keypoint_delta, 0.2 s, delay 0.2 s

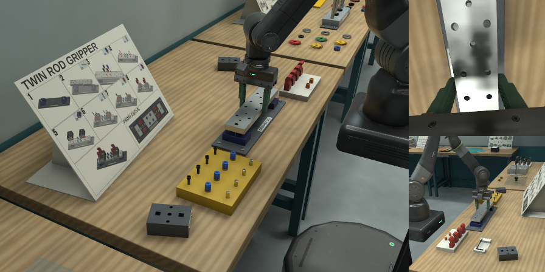R 149 557 1051, 0 100 0, -89 0 46, 58. Base. Camera 616, 1 53 85, 100 -1 0

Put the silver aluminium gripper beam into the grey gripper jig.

R500505501491500505509500495 B500500500
